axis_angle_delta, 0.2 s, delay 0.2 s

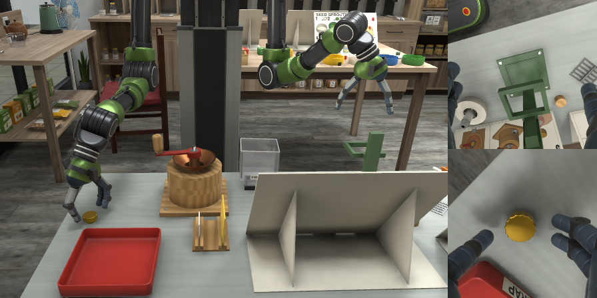R 558 -333 776, 0 0 -100, -82 57 0, 63, tips 0 -41 145, 12 39 147, -12 39 146. L 365 447 990, 0 0 -100, 36 93 0, 126, tips 0 75 145, 12 -74 147, -12 -74 147. Base. Camera 1419 -36 1356, -90 6 -43, 6 100 1

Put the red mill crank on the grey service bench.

right position: 0.0 -0.1 6.1; rotation: -0.13 0.96 0.25 0.1; gripper: 8.5; thumb: 0.0 -1.0 0.0; index: 0.0 1.0 -0.1; middle: 0.0 1.0 0.0
left position: 0.0 0.0 0.0
base: 0.0 0.0 0.0
